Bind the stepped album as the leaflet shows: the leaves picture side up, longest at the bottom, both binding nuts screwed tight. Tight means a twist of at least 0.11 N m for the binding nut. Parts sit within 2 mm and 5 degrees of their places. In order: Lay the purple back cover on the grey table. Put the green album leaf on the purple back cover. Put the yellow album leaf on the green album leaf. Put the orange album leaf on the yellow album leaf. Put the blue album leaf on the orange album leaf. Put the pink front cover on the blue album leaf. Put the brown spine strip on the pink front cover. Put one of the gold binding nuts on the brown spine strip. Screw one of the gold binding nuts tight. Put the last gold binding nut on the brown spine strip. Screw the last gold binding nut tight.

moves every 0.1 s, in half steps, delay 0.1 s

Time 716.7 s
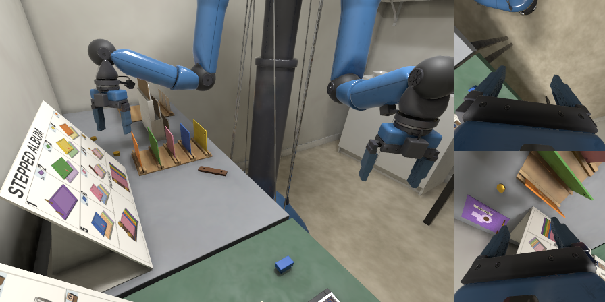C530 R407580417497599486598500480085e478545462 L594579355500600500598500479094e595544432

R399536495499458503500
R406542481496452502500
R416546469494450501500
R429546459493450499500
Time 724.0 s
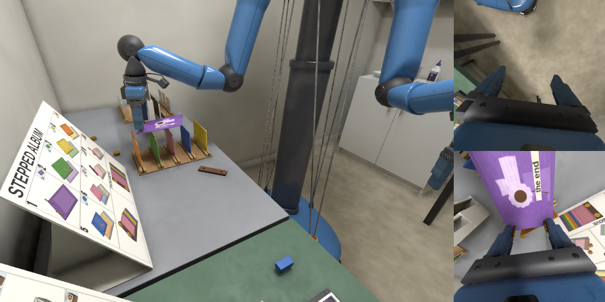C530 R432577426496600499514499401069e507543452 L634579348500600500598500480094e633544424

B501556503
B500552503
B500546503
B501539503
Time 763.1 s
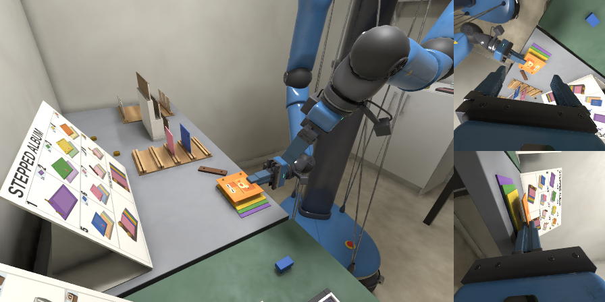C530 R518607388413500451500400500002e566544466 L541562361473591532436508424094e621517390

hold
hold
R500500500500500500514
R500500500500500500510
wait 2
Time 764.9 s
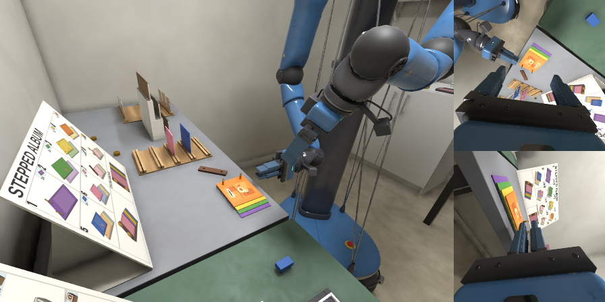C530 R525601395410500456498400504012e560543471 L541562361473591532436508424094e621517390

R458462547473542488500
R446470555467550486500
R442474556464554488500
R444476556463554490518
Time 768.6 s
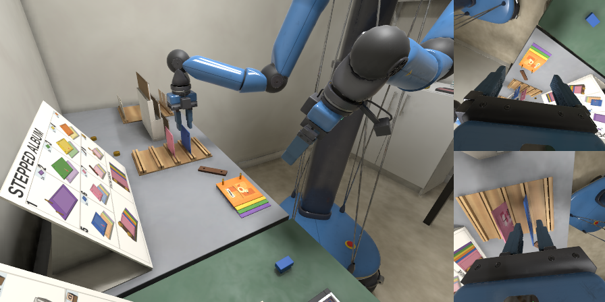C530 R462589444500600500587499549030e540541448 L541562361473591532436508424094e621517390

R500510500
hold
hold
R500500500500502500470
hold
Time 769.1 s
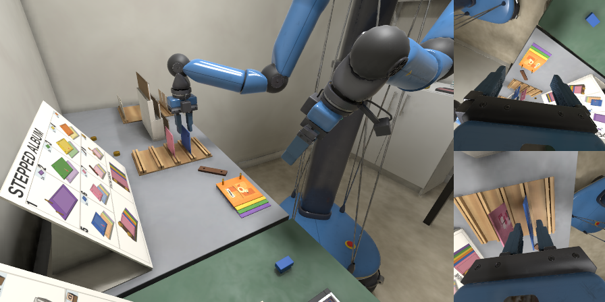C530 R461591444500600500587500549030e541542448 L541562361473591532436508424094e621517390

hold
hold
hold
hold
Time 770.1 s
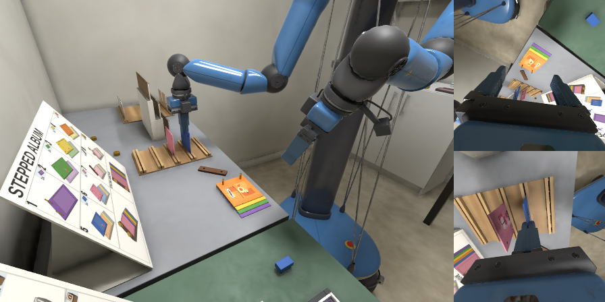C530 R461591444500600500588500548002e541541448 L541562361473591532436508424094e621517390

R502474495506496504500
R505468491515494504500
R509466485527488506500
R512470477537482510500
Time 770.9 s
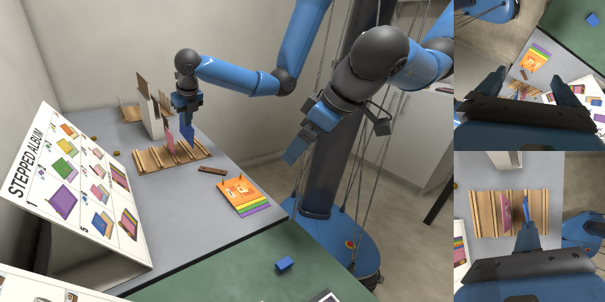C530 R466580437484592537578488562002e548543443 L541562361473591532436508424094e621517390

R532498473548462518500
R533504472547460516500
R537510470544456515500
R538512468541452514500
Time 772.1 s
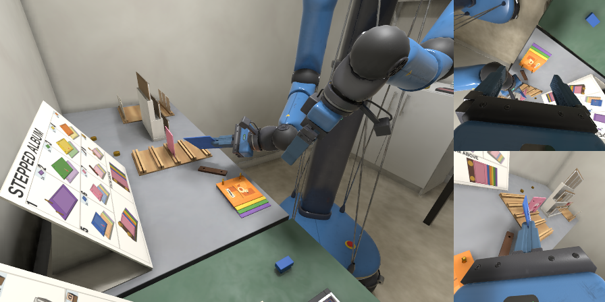C530 R491587412409525532507432573002e572544463 L541562361473591532436508424094e621517390

R541516453539450513500
R541516455539450513500
R544518456540452515500
R545520458540454517500
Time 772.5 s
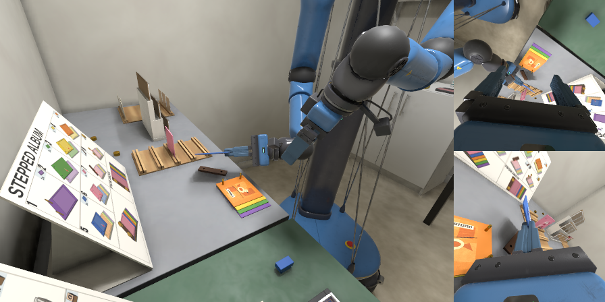C530 R501590402401510499491413549002e571543470 L541562361473591532436508424094e621517390

R547520459541454519500
R547524464539456520500
R543530470533462516500
R536532477528470514500
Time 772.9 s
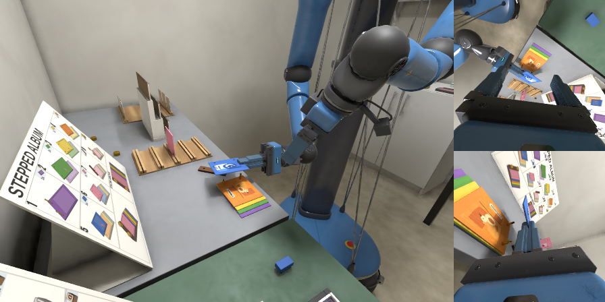C530 R512595393406501467493402517002e567542474 L541562361473591532436508424094e621517390

R524530485517480510500
R514528492511488506500
R506520495505494502500
R502512499
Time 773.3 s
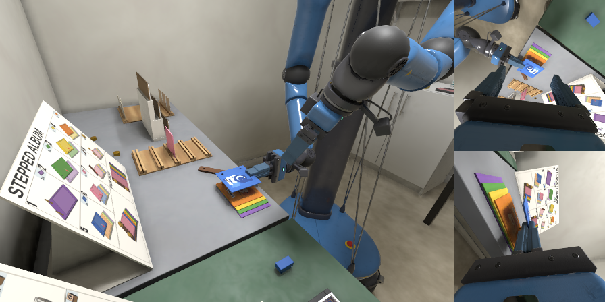C530 R518602390413500451500400500002e566543472 L541562361473591532436508424094e621517390

hold
hold
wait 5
R500500500
R500502500
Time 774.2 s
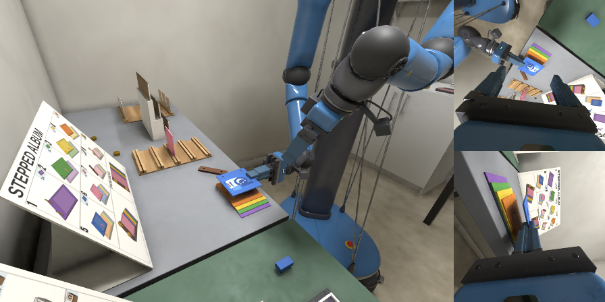C530 R518603389413500450500400500002e566543471 L541562361473591532436508424094e621517390

R500506500
R500508500
R500510500
R500510500
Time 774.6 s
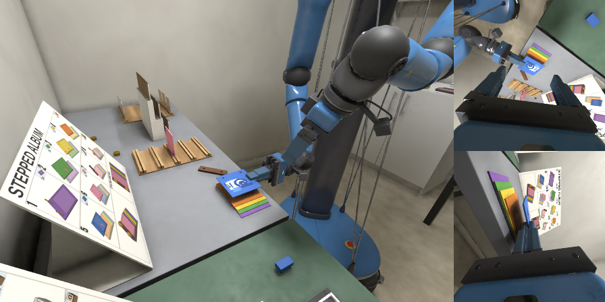C530 R518605389413500450500400500002e566543470 L541562361473591532436508424094e621517390

R500506500
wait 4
R500500500500500500514
R500500500500500500510
hold
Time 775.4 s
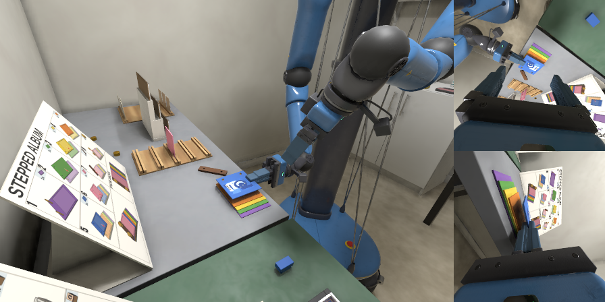C530 R518606389413500450500400500002e566544469 L541562361473591532436508424094e621517390

hold
hold
hold
hold
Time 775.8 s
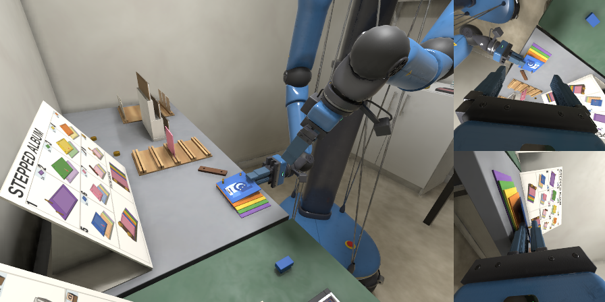C530 R518606389413500450500400500012e566544469 L541562361473591532436508424094e621517390

hold
R508498503
R515498509
R524496514
R530492519
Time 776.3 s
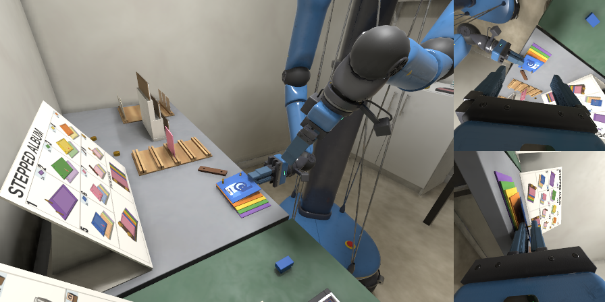C530 R520606391413500450499400500012e565543469 L541562361473591532436508424094e621517390

R528480523497504499500
R518470525492510497500
R494464531486520493500
R471460533479530492500
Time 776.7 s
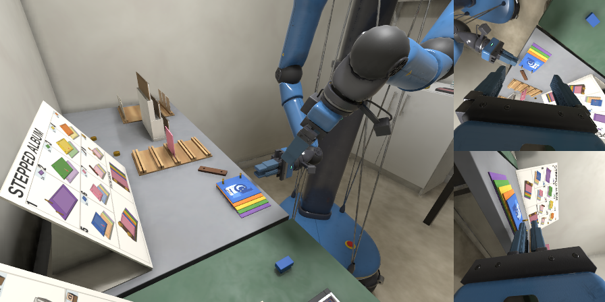C530 R525601396411500455497400504012e559542473 L541562361473591532436508424094e621517390

R449466538469540490500
R438472543463548490500
R433474545461552491500
R433476545461552491518
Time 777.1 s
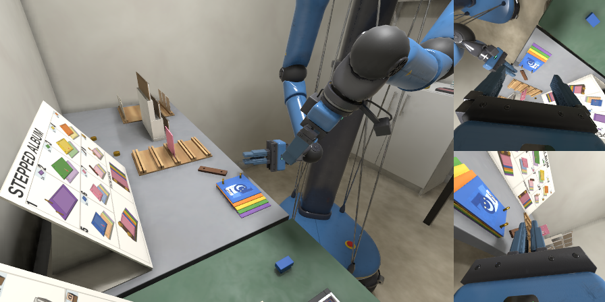C530 R513594405401501485495404529012e564542475 L541562361473591532436508424094e621517390

R433476545462552493500
R434474545460554494500
R435472542460554494500
R436472537462554493500
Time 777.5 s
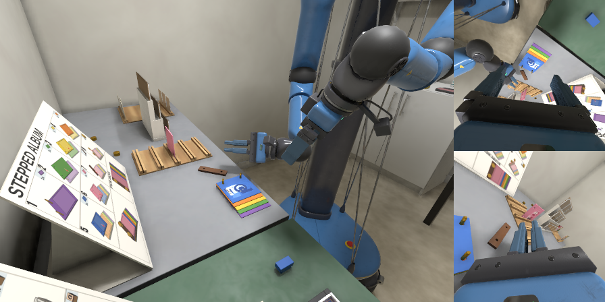C530 R498588415403509524507418556020e571543469 L541562361473591532436508424094e621517390

R439474536461552491500
R441478535458552490500
R445480533458550488500
R450482531457548486500
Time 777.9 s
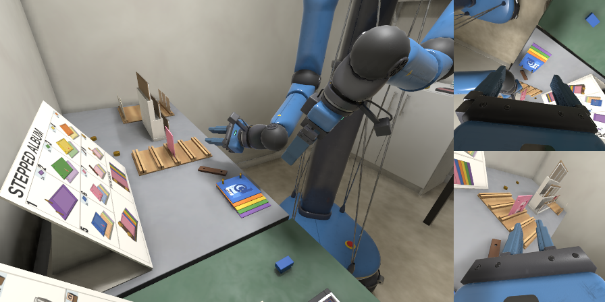C530 R485583423421528554527436572030e572545458 L541562361473591532436508424094e621517390

R454484529455544487500
R455488527452542486500
R456490524450542487500
R458490519449540488500
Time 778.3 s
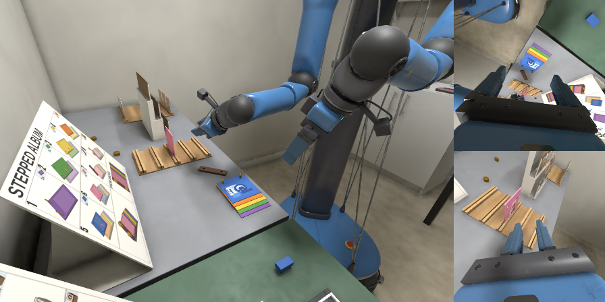C530 R474581429446556562547459578030e566545448 L541562361473591532436508424094e621517390

R457492517448538486500
R456494515448536486500
R453496512448534486500
R452498510447534484500
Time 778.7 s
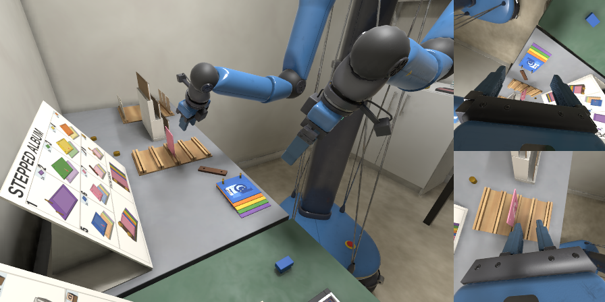C530 R465579433469583546566484573030e554544443 L541562361473591532436508424094e621517390

R450502511448534482500
R450504511450532481500
R455506511457526482500
R463504510466522482500
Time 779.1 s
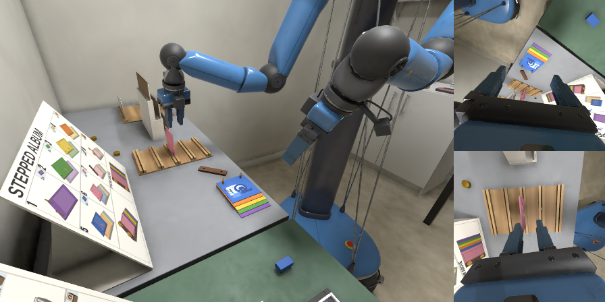C530 R453580435490598516582499557030e537540442 L541562361473591532436508424094e621517390

R476502506476516486500
R486500504486508493500
R495500502493504499500
hold
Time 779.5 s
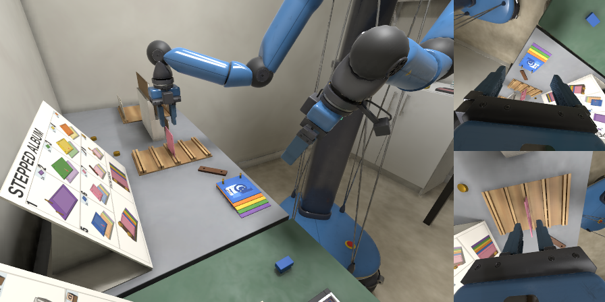C530 R449581436500600500587500549030e527536445 L541562361473591532436508424094e621517390

R500498500500500500500
hold
hold
hold
R500510500
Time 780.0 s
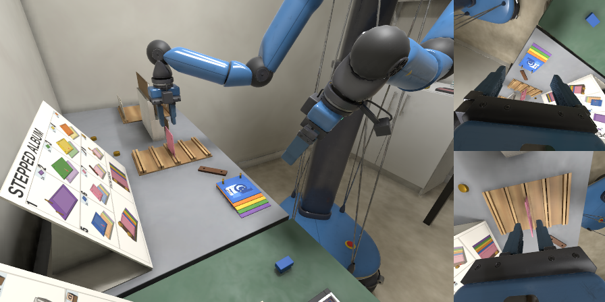C530 R448581436500600500587500548030e527536445 L541562361473591532436508424094e621517390

R500520500
R500532500
R500540500
R500536500500498500500
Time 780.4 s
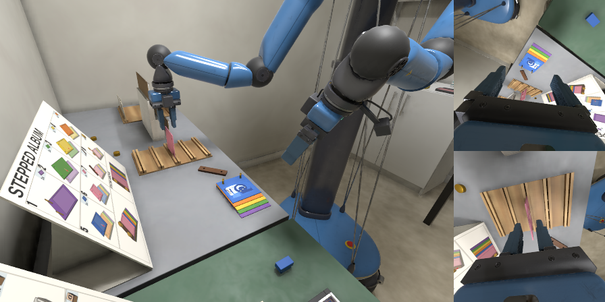C530 R448585436500600500587500549030e527536445 L541562361473591532436508424094e621517390

R500524500
R500510500
R503502501
hold
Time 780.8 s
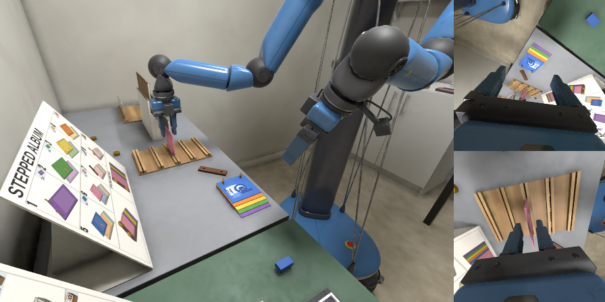C530 R448591436500600500587500549030e528536445 L541562361473591532436508424094e621517390

R500500500500500500470
R500500500
hold
hold
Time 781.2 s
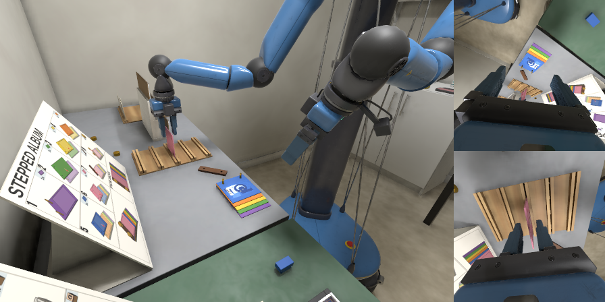C530 R448591436500600500587500549030e528536445 L541562361473591532436508424094e621517390

hold
hold
hold
hold
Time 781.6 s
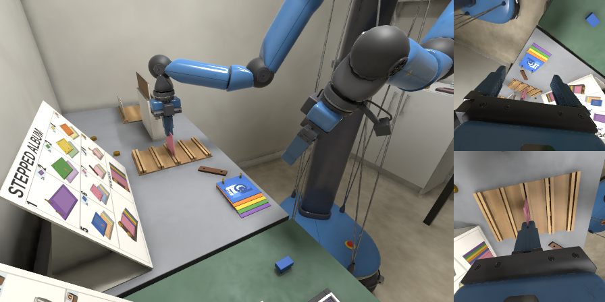C530 R448591436500600500587500549002e528536445 L541562361473591532436508424094e621517390

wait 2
R500490500
R500480500
R503472497506496499500
R508468492515492500500
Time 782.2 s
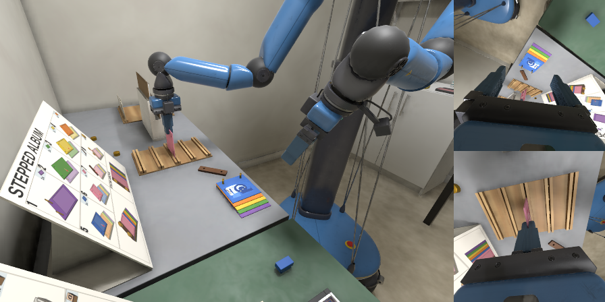C530 R448588436500600501587500549002e528536445 L541562361473591532436508424094e621517390

R512468488527484501500
R517470484536478502500
R521476478544472505500
R523482477552466508500
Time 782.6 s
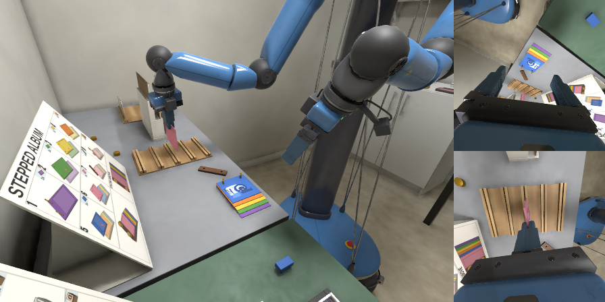C530 R451581433497597523579489560002e529537441 L541562361473591532436508424094e621517390

R523486479553464511500
R524488480550462515500
R526492484548460518500
R526494484544456520500
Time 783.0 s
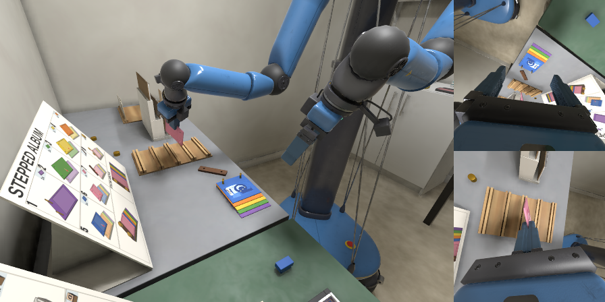C530 R457579428477580555562469572002e538539435 L541562361473591532436508424094e621517390

R529498483541454519500
R533502481540452517500
R537504479537450514500
R540506476536450512500
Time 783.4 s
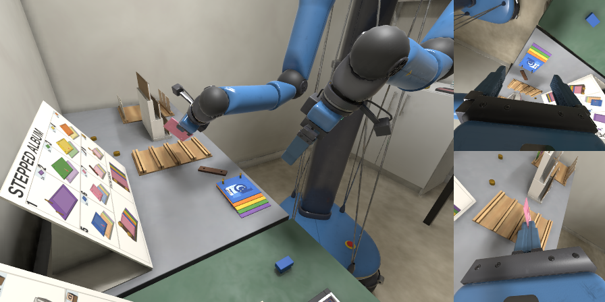C530 R463578424445556562540452578002e554544439 L541562361473591532436508424094e621517390

R546510471536448512500
R551514466537448510500
R554516465537448510500
R557518461537448510500
